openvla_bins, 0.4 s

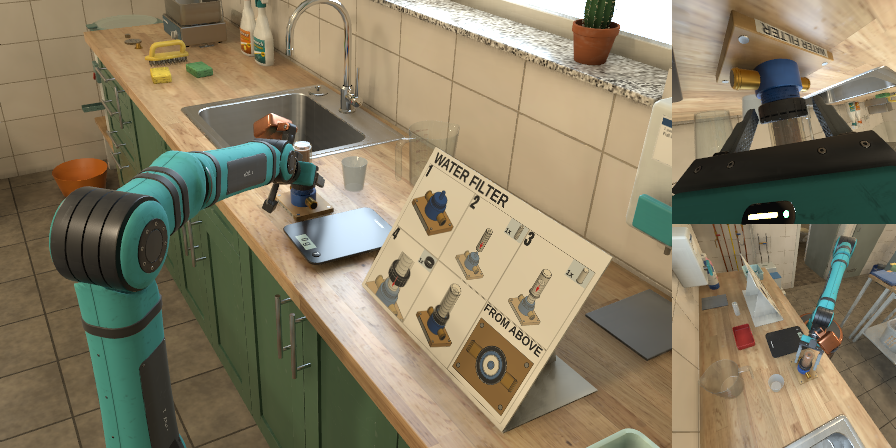R -76 -102 1583, 24 11 96, -95 -15 26, 76. Base. Camera 771, 0 -87 -50

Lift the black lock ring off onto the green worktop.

128 128 128 128 153 141 177 128 128 128
